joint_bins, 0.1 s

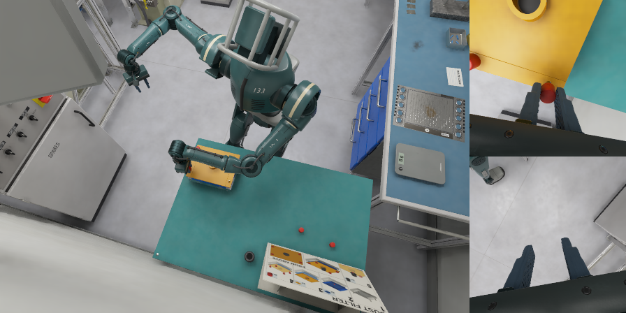R joints 81 104 -85 105 -89 87 -69, 295 -551 171, 0 0 -100, 94 -35 0, 40. L joints 68 -4 -70 68 62 -100 4, 474 -78 115, 0 0 -100, 88 47 0, 21. Torso joints 431. Base. Camera 650 416 1251, -29 -29 -91, -62 78 -5

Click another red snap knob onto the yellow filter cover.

128 128 128 128 128 128 128 92 128 128 128 128 128 128 128 1 128 128 128 128
